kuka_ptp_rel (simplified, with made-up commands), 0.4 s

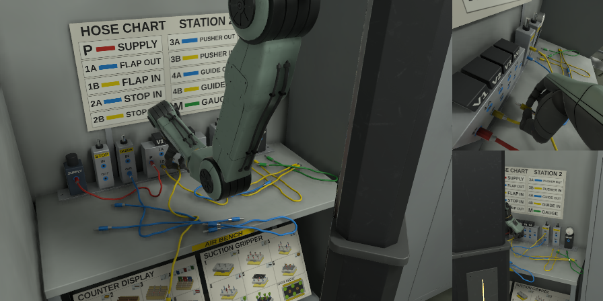R joints 39 14 87 -23 -91 102, 464 -403 61, 38 -2 -93, -70 -66 -27, 0, tips 23 44 129, 25 68 131, 8 54 75, -13 52 67. Torso joints 761. Base. Camera -57 642 733, 28 -84 -46, -95 -32 0

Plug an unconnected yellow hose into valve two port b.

PTP_REL {A1 0.77, A2 2.58, A3 -7.60, A4 0.07, A5 4.32, A6 2.72}
